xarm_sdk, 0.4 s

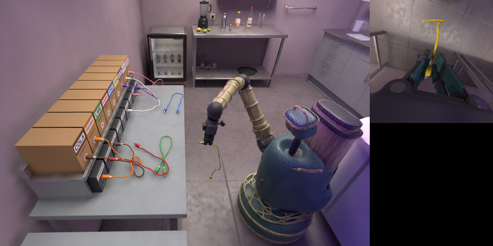R 593 -80 812, 9 -1 -100, 14 99 0, 15. Base. Camera 877 776 1637, -13 -78 -61, -99 16 1
arm.set_servo_cartesian([593.1, -80.3, 811.9, 179.9, 5.0, 172.0])
arm.set_gripper_position(112)
base.move(0.0, 0.0, 0.0)

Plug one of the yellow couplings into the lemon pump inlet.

arm.set_servo_cartesian([595.9, -79.7, 833.8, 179.9, 4.8, 171.8])
arm.set_gripper_position(0)
base.move(0.1, 0.0, 0.0)
